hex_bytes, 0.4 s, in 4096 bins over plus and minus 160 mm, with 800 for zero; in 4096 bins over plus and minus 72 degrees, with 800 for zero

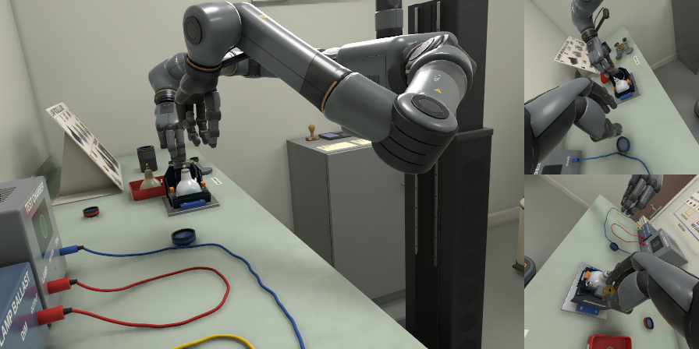R -233 201 1007, 1 100 1, 10 1 -99, 16, tips 16 31 123, 25 64 124, 6 63 124, -13 40 59. L -122 128 777, 0 100 0, 57 0 -82, 31, tips 16 -23 124, 26 -70 125, 6 -71 125, -13 -41 66. Base. Camera 322, -3 26 96, 99 10 0

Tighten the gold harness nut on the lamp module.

80C8047FD7F6809C2CFC58008008008008008008007F47F47FF8087F3800800800800800800AE8800800800800800800800800800800800800800800800
